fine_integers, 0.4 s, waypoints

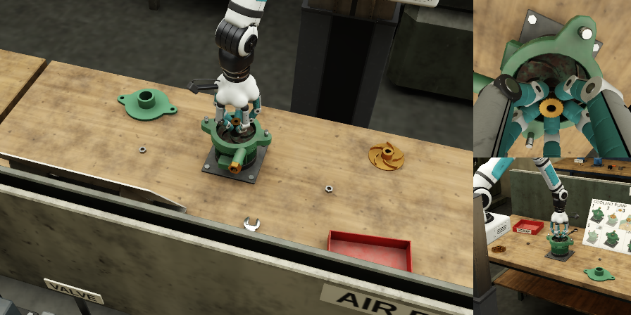R 526 -194 135, 0 1 -100, -84 53 0, 21, tips 0 -19 146, 18 -5 146, 11 14 146, -11 15 147, -18 -6 147. Base. Camera 1416 53 1090, -62 -17 -76, -27 96 1
52602,-19450,13496,-15131,27491,58,2091,0,-1926,14649,1757,-549,14615,1054,1449,14585,-1098,1450,14673,-1803,-632,14706,0,0,0

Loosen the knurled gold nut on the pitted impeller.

52607,-19432,13531,-13455,28356,64,2325,0,-2041,14653,1811,-499,14617,1110,1575,14543,-1149,1457,14626,-1918,-636,14712,0,1,1
